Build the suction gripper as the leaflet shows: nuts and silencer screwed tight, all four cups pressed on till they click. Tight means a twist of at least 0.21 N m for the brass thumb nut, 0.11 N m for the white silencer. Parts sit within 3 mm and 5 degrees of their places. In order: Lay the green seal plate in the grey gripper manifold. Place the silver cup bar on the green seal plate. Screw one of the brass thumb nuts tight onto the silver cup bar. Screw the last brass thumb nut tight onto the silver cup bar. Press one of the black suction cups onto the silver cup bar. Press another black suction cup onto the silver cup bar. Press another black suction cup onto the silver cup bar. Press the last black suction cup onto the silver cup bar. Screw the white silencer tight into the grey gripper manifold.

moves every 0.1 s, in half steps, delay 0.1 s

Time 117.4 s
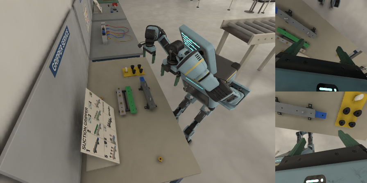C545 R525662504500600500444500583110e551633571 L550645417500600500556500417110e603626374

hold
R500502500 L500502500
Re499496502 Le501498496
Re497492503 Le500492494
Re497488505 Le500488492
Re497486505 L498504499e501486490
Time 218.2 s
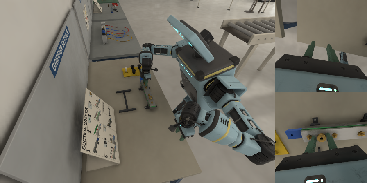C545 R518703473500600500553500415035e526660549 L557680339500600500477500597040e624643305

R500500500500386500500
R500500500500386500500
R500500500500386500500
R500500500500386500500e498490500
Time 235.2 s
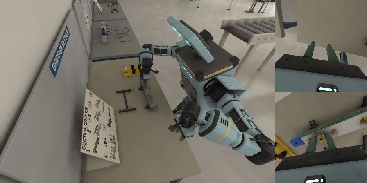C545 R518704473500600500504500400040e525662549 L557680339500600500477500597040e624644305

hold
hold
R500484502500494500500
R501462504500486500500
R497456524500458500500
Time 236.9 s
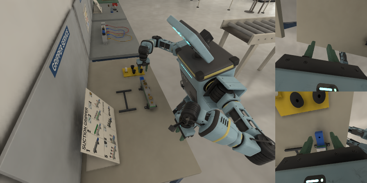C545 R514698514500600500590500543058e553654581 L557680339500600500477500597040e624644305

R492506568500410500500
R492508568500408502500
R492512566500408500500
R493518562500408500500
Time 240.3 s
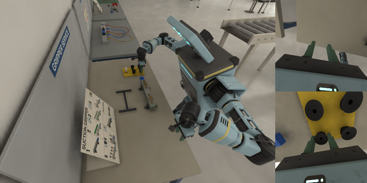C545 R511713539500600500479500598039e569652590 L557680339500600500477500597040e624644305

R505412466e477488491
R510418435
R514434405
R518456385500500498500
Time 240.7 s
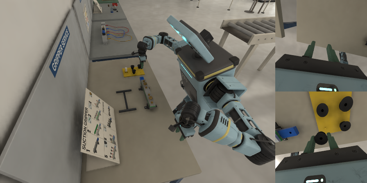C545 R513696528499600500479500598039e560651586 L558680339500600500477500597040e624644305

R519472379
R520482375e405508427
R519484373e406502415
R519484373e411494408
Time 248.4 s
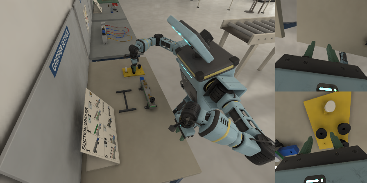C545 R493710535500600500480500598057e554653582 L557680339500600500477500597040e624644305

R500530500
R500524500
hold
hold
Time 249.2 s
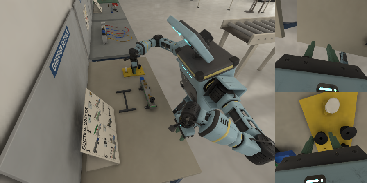C545 R493716535500600500480500598041e554654582 L557680339500600500477500597040e624644305

R500500500500500500490
R500500500500500500490
R500500500500500500490
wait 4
R500478500
R501452496
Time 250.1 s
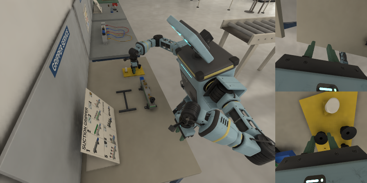C545 R493713535500600500480500598039e554654582 L557680339500600500477500597040e624644305

R505424485
R513410466
R524416434e477478485
R534436405e463480474
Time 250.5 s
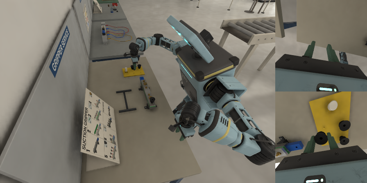C545 R496698527500600500480500598039e551650580 L557680339500600500477500597040e624644305

R540460388
R542478380
R542486378
R543488376
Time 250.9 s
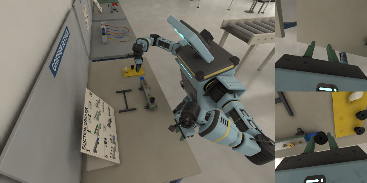C545 R504691502500600501480499598039e539649570 L557680339500600500477500597040e624644305

R543488376e435490421
R543488376
R542488378
R542488380
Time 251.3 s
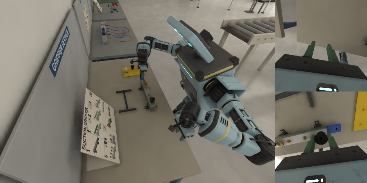C545 R513689476500600501480499598039e525647551 L557680339500600500477500597040e624644305

R542488378
R540490380e465486384
R539498386e475488388
R535508401
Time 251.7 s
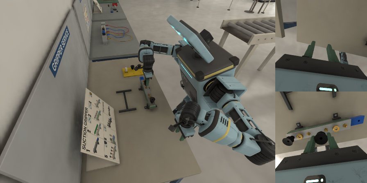C545 R521687450500600501480499598039e517644526 L557680338500600500477500597040e624644305

R524526436498500502500
R511536470
R502530492
hold
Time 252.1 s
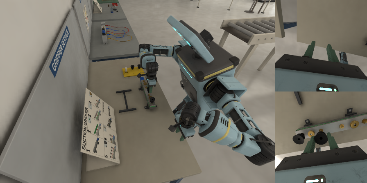C545 R525693441500600500480500598039e516648517 L557680339500600500477500597040e624644305

hold
hold
hold
R498502502
R498504500
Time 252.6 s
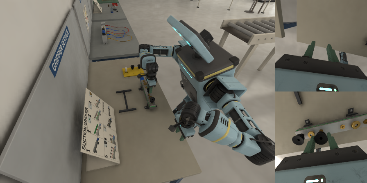C545 R524693441500600500480500598039e516648517 L557680339500600500477500597040e624644305

R500508500
R500510500
R500512502
R500512500
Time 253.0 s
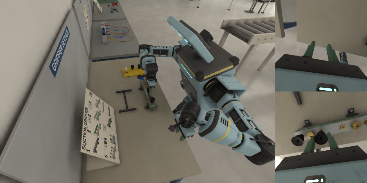C545 R524695441500600500480500598039e516649517 L557680339500600500477500597040e624644305

R500512500
R500512500
R500512500
R500514500
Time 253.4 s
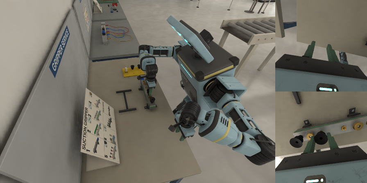C545 R524697441500600500480500598039e516650518 L558680339500600500477500597040e624644305

R500512500
R500512502
R500500500
hold
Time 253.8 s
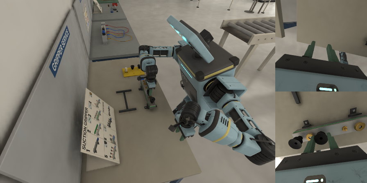C545 R524698441500600500480500598039e516651518 L558680339500600500477500597040e624644305

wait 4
R500500500500500500516
R500500502
hold
hold
hold
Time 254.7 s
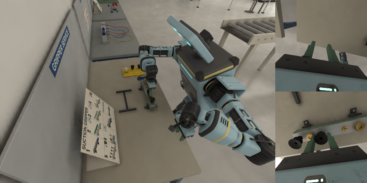C545 R524698441500600500480500598039e516651518 L557680338500600500477500597040e624644305

hold
hold
hold
hold
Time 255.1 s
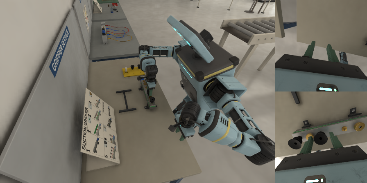C545 R524698441500600500480500598055e516651518 L557680339500600500477500597040e624644305

R500478500
R500450500
R496444528
R489460569502500500505
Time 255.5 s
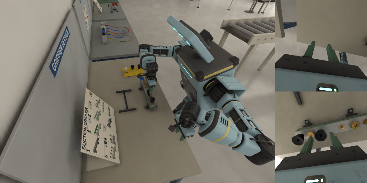C545 R524690443500600500480500598055e516647519 L557680338500600500477500597040e624644305

R482482603
R481500617
R481512621500500498497
R481514621
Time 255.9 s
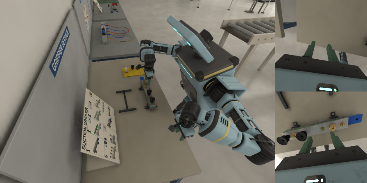C545 R521689467500600500480500598058e522647543 L557680339500600500477500597040e624644305

R483514621e559504617
R482516623
R482516625
R482514623
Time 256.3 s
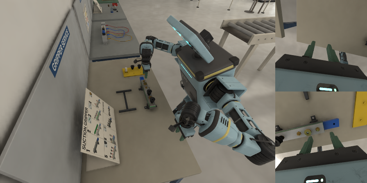C545 R517692494500600500480500598057e537649567 L557680339500600500477500597040e624644305

R481512619
R481512619
R481514619
R478514622
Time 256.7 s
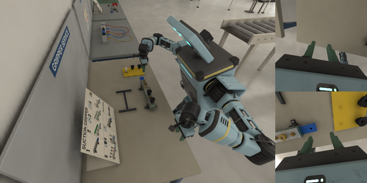C545 R513695519500600500480500598057e556650583 L557680339500600500477500597040e624644305

R478514622502498500500
R480514623
R481520617
R483526609
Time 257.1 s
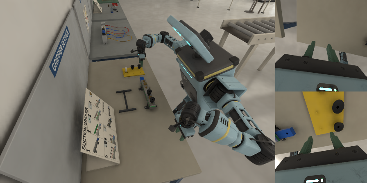C545 R509699548500600500479500598057e571648591 L557680339500600500477500597040e624644305

R486538583
R491546551
R495534523
R498514508
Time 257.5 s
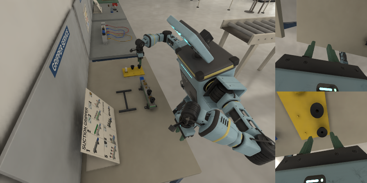C545 R507707558500600500479500598057e576648592 L557680339500600500477500597040e624644305

R500502500
hold
hold
hold
R500514500
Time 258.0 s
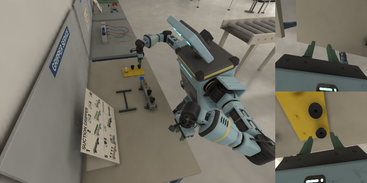C545 R507707558500600501479499598057e576648592 L557680339500600500477500597040e624644305

R500526502
R500534502
R500534500
R500530500
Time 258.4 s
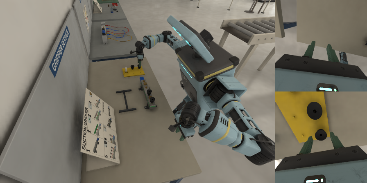C545 R507713559500600501479499598057e576649592 L557680339500600500477500597040e624644305

R500522500
R500512500
hold
hold
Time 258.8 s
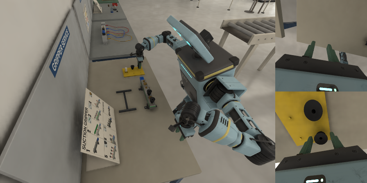C545 R507716559500600501480499598057e576649592 L557680339500600500477500597040e624644305

R502500498500500500460
R502500498500500500460
R500500500500500500460
R500502500500500500490
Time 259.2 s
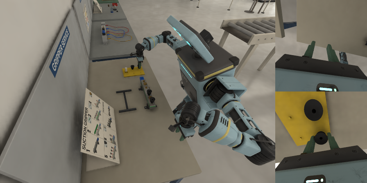C545 R507716558500600501479499598039e576649592 L557680339500600500477500597040e624644305

R500500500500500500490
R500500500500500500490
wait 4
R498480500
R499458496
R503438474
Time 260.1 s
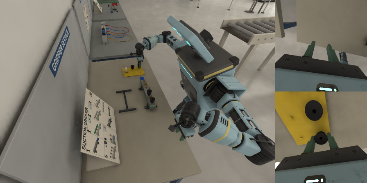C545 R507712558500600501479499598039e576649592 L557680339500600500477500597040e624644305

R507430446
R512440415
R514456395e448504483
R517470383e436500474
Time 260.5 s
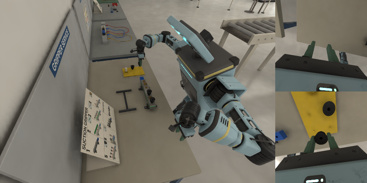C545 R510699539499600501480499598039e569649590 L557680339500600500477500597040e624644305

R517476379
R518480377
R519480381
R519480381
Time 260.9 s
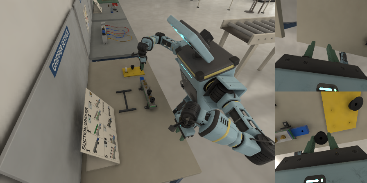C545 R513695516500600501480499598039e552649581 L557680339500600500477500597040e624644305

R517478379e413494430
R517480381498500500500e415490419
R517480381e421490412
R516480379e425490400
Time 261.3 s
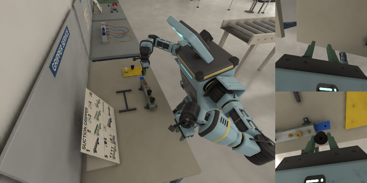C545 R516690490500600501480499598039e534648564 L557680339500600500477500597040e624644305

R517484379e433490394
R516492387e444494396
R514502405e460498410
R511522437
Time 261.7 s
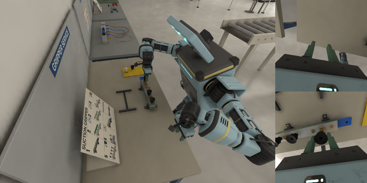C545 R519689466500600501480499598039e521647542 L557680338500600500477500597040e624644305

R506534471
R502526492
R500510500
hold
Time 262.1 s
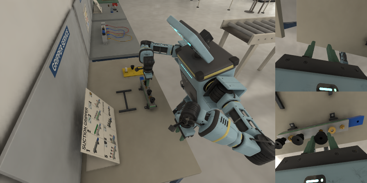C545 R520693462500600500480500598039e520649539 L557680339500600500477500597040e624644305

hold
hold
R498500500
R498502500
R500508498
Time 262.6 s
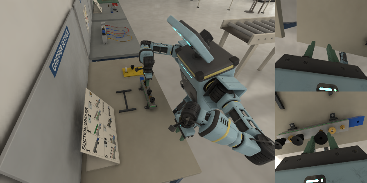C545 R520694462500600500480500598039e520649539 L557680339500600500477500597040e624644305

R500510498
R500512500
R500510502
R500512502
